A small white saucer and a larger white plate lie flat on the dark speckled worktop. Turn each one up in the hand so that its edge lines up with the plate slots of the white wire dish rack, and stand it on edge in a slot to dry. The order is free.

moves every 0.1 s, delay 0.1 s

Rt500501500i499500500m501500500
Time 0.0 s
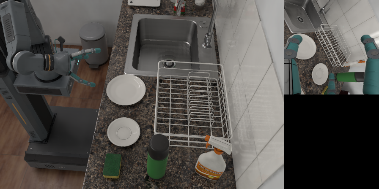C553 R451691435587538531544467416142t500418647i571541647m429541647e379632483

R501504498501501501500t500512500i490494500m510494500
R502510494502501502500
R503518489507505506500t500510499i491495499m509495499
R504525484514510511500t500507499i491495499m509495499
R505528482521515515500t500506500i490495500m510495500
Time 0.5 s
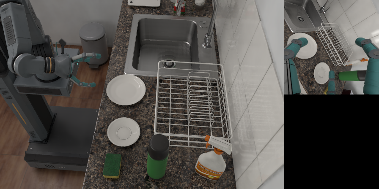C553 R452696432586540530542475413117t500433646i557533647m443533647e380633479

R505529481525519518500t500505500i490494500m510494500
R505529481526521519500t500506500i489494500m511494500
R504529482526523520500t500507500i490494500m510494500
R504529482526524519500t500508500i490494500m510494500
R505529483526526519500t500509500i490494500m510494500
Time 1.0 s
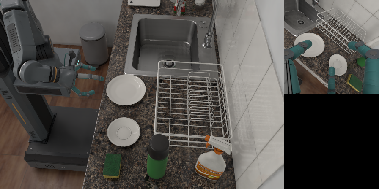C553 R453708425582552523518516403087t500443647i542524647m458524647e382634474

R505529482525527518500t500509500i490494500m510494500
R505529482525528517500t500509500i496497500m504497500
R505529482524529516500t500511500i496497500m504497500
R505529483523530515500t500512500i497498500m503498500
R505529483523531514500t500504499i492496498m507496498
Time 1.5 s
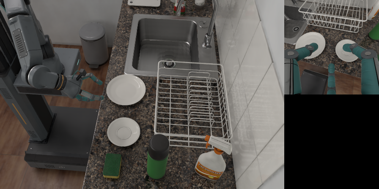C553 R455720417575565514475547415061t500459647i533518647m467518647e385636470

R505529484522531513500t500513497i479489493m521488493
R505530484521532513500t500505499i495497499m506497499
R505530484520533512500t500513498i490494497m510495497
R506530485520534511500t500496502i511506504m489507504
R506531486519535510500m489506503
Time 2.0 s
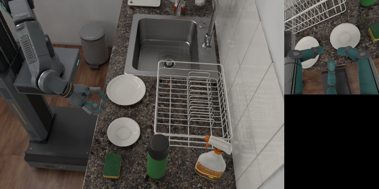C553 R457734410566575502433560456042t500469646i524514645m476514645e390638465

R507531487518536509500
R507532488517536508500
R508533489516535507500
R508535490514534506500
R508533493511527504500
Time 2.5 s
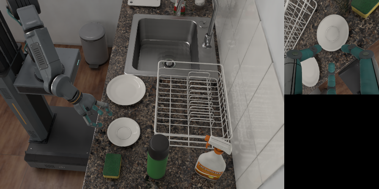C553 R460746405557582492418557501055t500464647i530517647m469518647e396641460

R506527496507519503500
R504518498
R502510499
hold
hold
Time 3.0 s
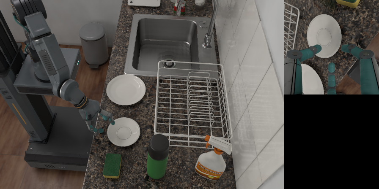C553 R461754404553584488418554518055t500464647i530517647m469518647e400643457

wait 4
R500498500
hold
hold
hold
R501500501
R502504500
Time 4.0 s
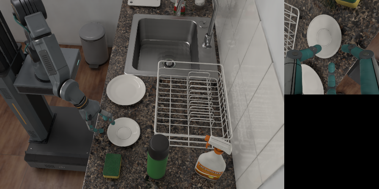C553 R461753404553584488418554518055t500464647i530517647m469518647e400643457

R503509500
R505516499
R507522498
R509524498
R511522497
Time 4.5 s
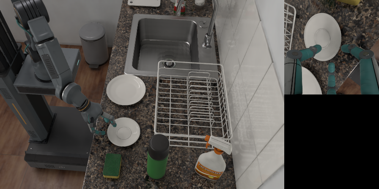C553 R463760403553584489418554518055t500464647i530517647m469518647e403647453

R513515497
R514508497
R513503498
R510501498i501501500
R507501499
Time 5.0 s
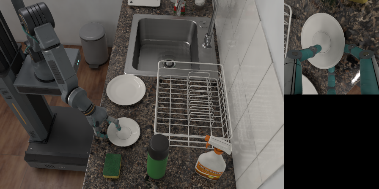C553 R468763402553584488418554518054t500464647i530517646m469517646e407649450

Ri502502500m499501501
Rm499502501
hold
Ri502502501
hold
Rt500505500i497499501m503499501
hold
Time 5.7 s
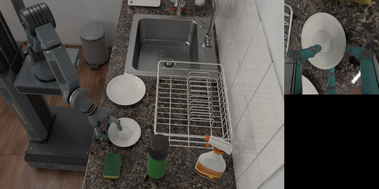C553 R469763402553584488418554518054t500465647i530517646m470517646e408650450

Rt500505500i496498500m504498500
Rt500505500i495498500m505498500
Rt500505500i495498500m505498500
Rt500505500i495498500m505498500
Rt500505500i495498500m499501500
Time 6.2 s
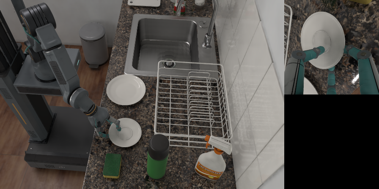C553 R469764402553584488418554518039t500474647i525514647m475514647e408650450

Rt500505500i495498500
Rt500505500i500501500
Rt500505500i501500500
Rt500505500
Rt500505500i501500500
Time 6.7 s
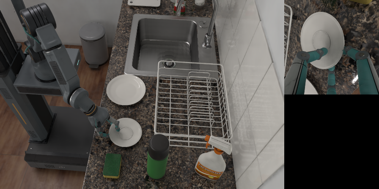C553 R469764402553584489418554518033t500483647i523513647m474514646e408650450

Rt500505500
Rt500505500
Rt500505500
Rt500505500
Rt500505500
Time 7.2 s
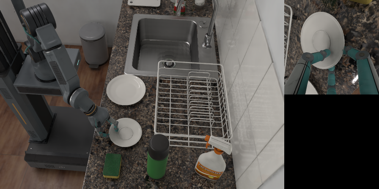C553 R469764402553584489418554518028t500490647i523514647m474514646e408650450

Rt500505500
Rt500502499i497498499m502499500
Rt500506496i489493496m510495497
Rt500512491i481488490m519490491
Rt500516489i477486486m523487487
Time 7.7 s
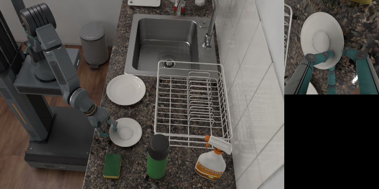C553 R469764402553584488418554518014t500496644i517511645m482512644e408650450

Ri481487488m516488490
Rt500515491i484486489m513487492
Rt500514492i485485490m512487493
Rm511487493
hold
Ri486484489m511486492
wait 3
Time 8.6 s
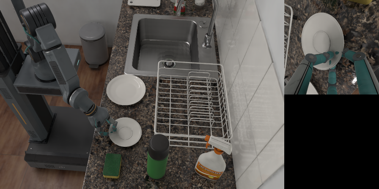C553 R469763402553584488418555517010t500497644i514510644m485511644e408650450

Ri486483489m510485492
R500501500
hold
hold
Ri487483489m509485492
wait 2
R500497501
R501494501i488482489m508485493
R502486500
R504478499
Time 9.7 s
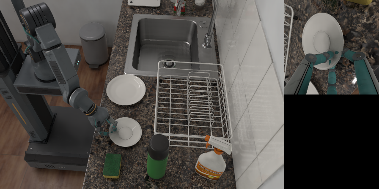C553 R469762402553584488418555518010t500496644i514510644m485510644e407649451

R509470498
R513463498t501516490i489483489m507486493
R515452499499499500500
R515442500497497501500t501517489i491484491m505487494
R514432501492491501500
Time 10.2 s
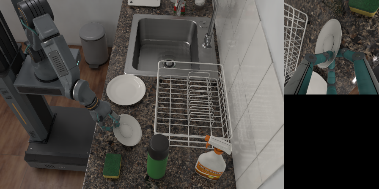C553 R474747401553584488418555516008t500495645i512507643m486508643e404645458

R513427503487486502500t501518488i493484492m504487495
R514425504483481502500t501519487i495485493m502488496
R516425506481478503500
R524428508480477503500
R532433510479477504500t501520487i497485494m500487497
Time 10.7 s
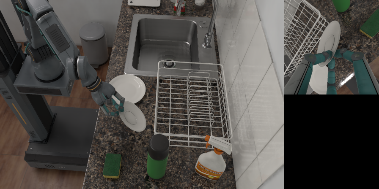C553 R480719403554583484416552485007t500494646i511507642m486507642e399638469

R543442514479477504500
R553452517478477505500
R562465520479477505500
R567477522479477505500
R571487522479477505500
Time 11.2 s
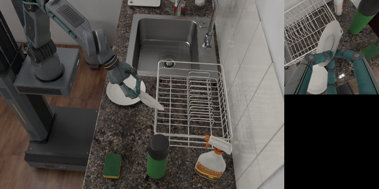C553 R501701409554581477424536446007t500494646i511507642m486507643e406640473

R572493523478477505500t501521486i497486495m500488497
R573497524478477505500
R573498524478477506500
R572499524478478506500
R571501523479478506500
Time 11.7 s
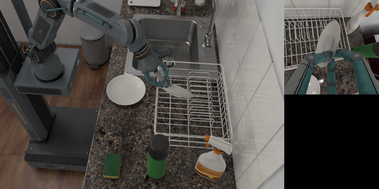C553 R532699419555578470446506416006t500494646i510506643m486507643e425649472

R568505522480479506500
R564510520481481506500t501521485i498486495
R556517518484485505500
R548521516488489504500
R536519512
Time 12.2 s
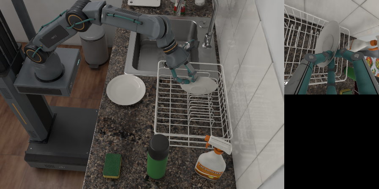C553 R556705426556576466466483407006t500494645i510506643m486507643e445665473

R524515508496496500500
R513508504t501522485
hold
R501500501
hold
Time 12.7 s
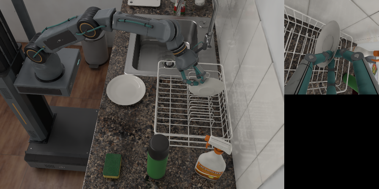C553 R561709428557575465468481407006t500494645i510506643m486507643e450671474

hold
Rt501522484
hold
hold
R498497499
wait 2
R498497500
hold
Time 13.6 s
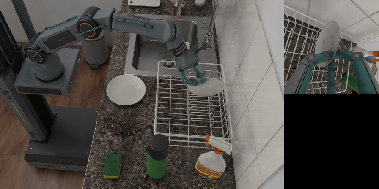C553 R560708428557575465468481407006t500494645i510507643m486507643e450671474

hold
hold
R498502500
R497506501
R497514502
R497521504t500523483i499486495m500489497
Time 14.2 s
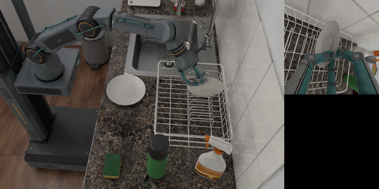C553 R560711428557574465468481407006t500495645i510507643m486507643e449670474

R498527505
R498530506
R499530506
R499530506
R499529505
